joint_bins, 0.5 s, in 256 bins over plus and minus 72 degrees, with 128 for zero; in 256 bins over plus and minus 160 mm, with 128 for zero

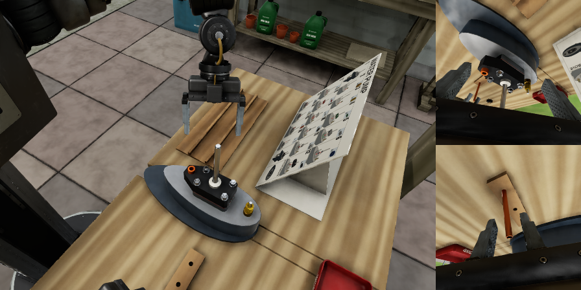R joints 90 30 -99 116 -56 -12 105, 492 -79 894, 17 40 -90, -92 39 0, 36. L joints 101 62 -92 123 -67 12 85, 467 285 994, 15 -41 -90, 94 34 0, 110. Torso joints 710. Base. Camera 602 -128 1468, -18 61 -77, 94 34 5

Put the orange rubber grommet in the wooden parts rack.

145 122 133 141 118 136 157 84 128 128 128 128 128 128 127 254 128 128 128 128
